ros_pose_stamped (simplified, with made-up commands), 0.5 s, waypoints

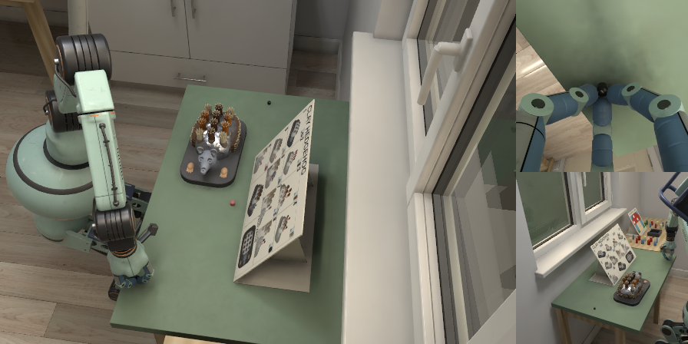R 230 -392 23, 0 -1 -100, 53 -85 0, 5, tips 0 -13 147, 11 7 147, -5 3 145. Base. Camera 587 -961 1210, -6 62 -78, 99 13 2
pose: {position: {x: 0.2299, y: -0.3919, z: 0.0226}, orientation: {x: 0.961, y: 0.276, z: -0.002, w: 0.002}}
gripper: {position: 0.0051}
thumb: {thumb_x: 0.0000, thumb_y: -0.0128, thumb_z: 0.1467}
index: {index_x: 0.0112, index_y: 0.0074, index_z: 0.1467}
middle: {middle_x: -0.0045, middle_y: 0.0029, middle_z: 0.1450}
base: {forward: 0.0000, left: 0.0000, turn_left: 0.000}

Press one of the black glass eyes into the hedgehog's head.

pose: {position: {x: 0.2833, y: -0.1989, z: 0.0275}, orientation: {x: 0.961, y: 0.277, z: 0.002, w: 0.001}}
gripper: {position: 0.0021}
thumb: {thumb_x: 0.0000, thumb_y: -0.0108, thumb_z: 0.1459}
index: {index_x: 0.0090, index_y: 0.0046, index_z: 0.1455}
middle: {middle_x: -0.0046, middle_y: 0.0030, middle_z: 0.1450}
base: {forward: 0.0001, left: -0.0002, turn_left: 0.000}
